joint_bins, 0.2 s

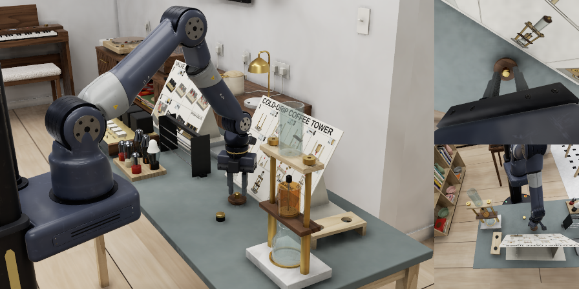R joints 5 64 80 0 36 -35, 545 -40 40, 0 0 -100, 50 -86 0, 31. Torso joints 573. Base. Camera -497 -1098 762, 63 69 -36, 73 -68 -2

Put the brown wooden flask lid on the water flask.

128 130 127 128 127 128 71 128 128 128 128
